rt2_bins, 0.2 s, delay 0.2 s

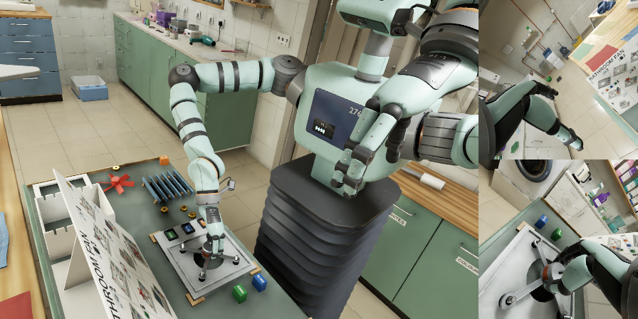R 413 -55 907, 4 -2 -100, 35 94 0, 32, tips 13 16 104, 17 59 105, 3 61 105. L 511 267 1368, 0 0 -100, -100 0 0, 81, tips 13 10 103, 18 -89 104, 3 -90 105. Base. Camera 797 367 1512, -62 -60 -51, -75 65 14

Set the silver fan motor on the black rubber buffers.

0 128 127 129 128 128 128 138 127 118 130 128 135 129 128 134 129 128 128 128 128 128 128 0 128 128 128 128 128 128 128 128 128 128 128 128
